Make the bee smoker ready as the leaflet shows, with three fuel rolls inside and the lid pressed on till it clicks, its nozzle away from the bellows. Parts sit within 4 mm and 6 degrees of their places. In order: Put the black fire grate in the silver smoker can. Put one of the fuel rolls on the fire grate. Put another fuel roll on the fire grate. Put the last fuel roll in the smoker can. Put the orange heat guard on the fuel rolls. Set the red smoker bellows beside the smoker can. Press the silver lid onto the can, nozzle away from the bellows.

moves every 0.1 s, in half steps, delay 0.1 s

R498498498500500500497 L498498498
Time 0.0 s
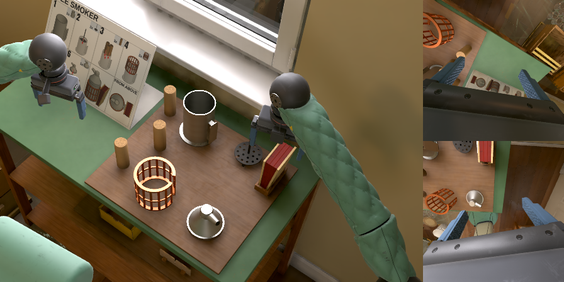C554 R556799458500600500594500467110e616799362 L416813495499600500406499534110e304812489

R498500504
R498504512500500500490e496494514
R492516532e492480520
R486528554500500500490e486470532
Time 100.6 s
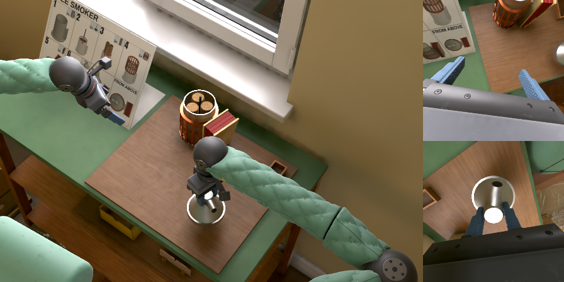C554 R515854455500600500422500438037e612798374 L448829511544587522547499411110e299793483

R498454524500536500500
R498454522500536500500
R498456522502536500500e488476520
R498460524502536500500
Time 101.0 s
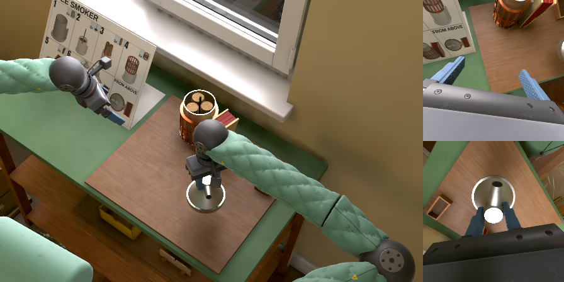C554 R515844461500600500408500462037e610793377 L448829511544587522547499411110e299793483

R496462522500536500500
R496464524500536500500
R496464524500536500500
R496464524500536500500
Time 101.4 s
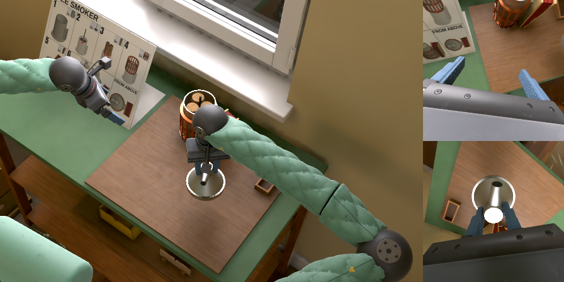C554 R514836466500600500401500489037e608788381 L448829511544587522547499412110e299793483

R496468526502536500500e484478524
R498470530502536500500
R496472530500538500500
R496476532500538500500
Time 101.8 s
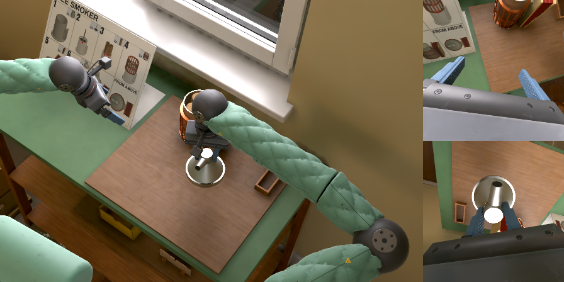C554 R514830473500600501401500517037e605783384 L448829511544587522547499411110e299793483

R498476536502536500500
R498478536502536500500
R498482536500536500500e478484530
R496484536500536500500
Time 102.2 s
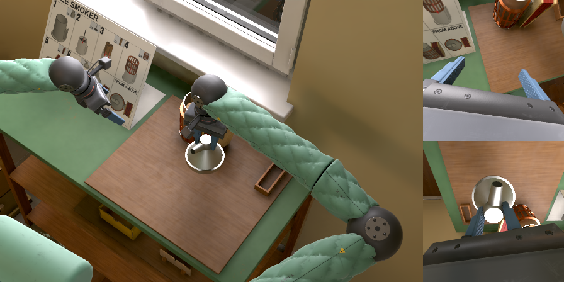C554 R513826481500600501410500544037e601779389 L448829511544587522547499412110e299793483

R494484536502536500500
R494484536502536500500
R494484534500536500500
R494482534500536500500
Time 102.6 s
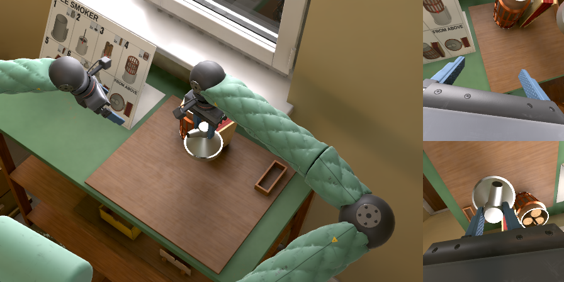C554 R512823490500600501426500567037e597776395 L448829511544587522547499412110e299793483

R492482536502536500500
R492482538502538500500
R494484538500536500500e472486534
R498486538500536500500
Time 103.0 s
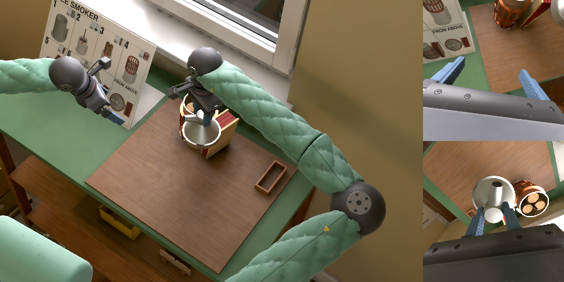C554 R510820498500600501447499585037e592772400 L448829511544587522547499412110e299793483

R500490538502536500500
R500494538502536500500
R498496540500538500500
R498498542500536500500
